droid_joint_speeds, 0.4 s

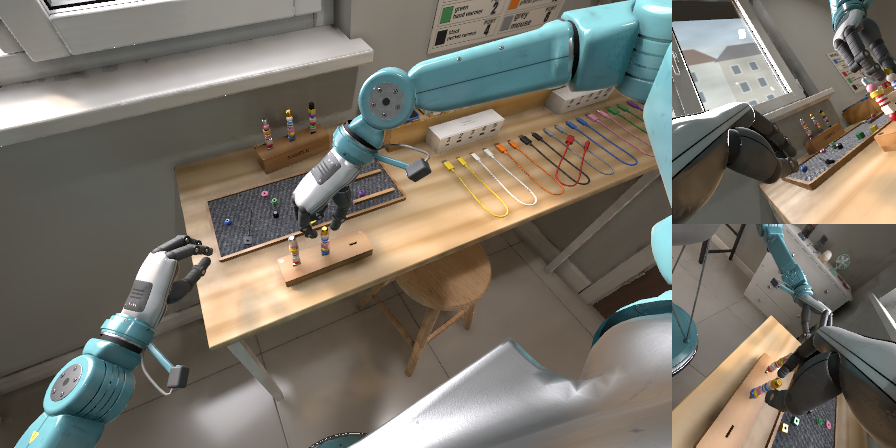R joints 109 55 -115 112 112 -42 -43, 445 -169 100, -1 -2 -100, 8 100 -2, 12, tips 15 28 125, 15 66 126, 6 44 74. L joints 23 29 -43 102 -39 1 79, 519 21 55, 50 -64 -59, -54 30 -78, 2, tips 15 -38 124, 21 -55 125, 4 -56 125. Torso joints 227. Base. Camera 166 -36 522, 52 -29 -80, -49 -87 0

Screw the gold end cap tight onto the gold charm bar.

[-0.21, -0.32, 0.27, -0.51, 0.49, -0.80, -1.31, 0.90, 0.000, 0.005, 0.000, 0.000, -0.006, 0.000, 0.000, 0.000, 0.000, 0.00, -0.01, 0.00, -0.01, 0.00, 0.01, 0.00, 0.98, 0.000, 0.000, 0.000, 0.000, 0.000, 0.000, 0.000, 0.000, 0.000, 0.002, 0.000, 0.000, 0.000]
